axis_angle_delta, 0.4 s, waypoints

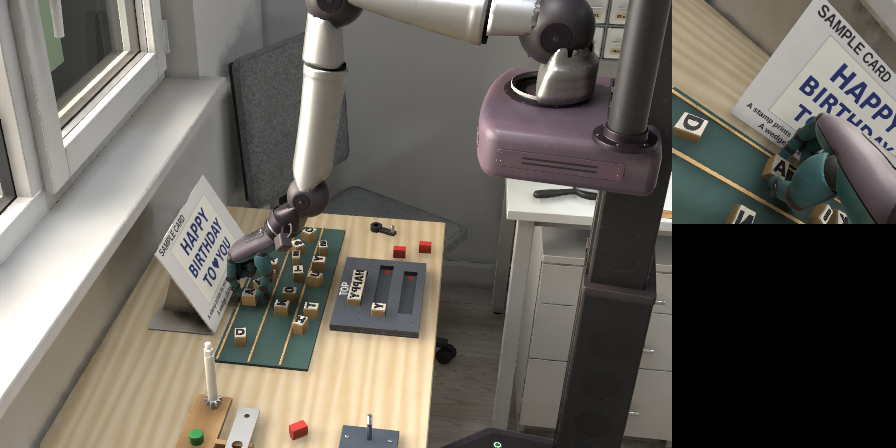R 555 108 33, 0 0 -100, 99 15 0, 10, tips 15 29 124, 15 65 125, 7 44 64, -10 41 57, -22 41 52. Base. Camera 11 1352 986, 25 -82 -51, -96 -29 0

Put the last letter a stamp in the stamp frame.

position: -2.3 -0.7 4.0; gripper: 0.0; thumb: 0.1 1.3 -0.4; index: 0.2 -1.3 -0.4; middle: 0.0 0.1 -0.1; ring: 0.0 0.2 -0.1; little: 0.0 0.0 0.0
base: 0.0 0.0 0.0
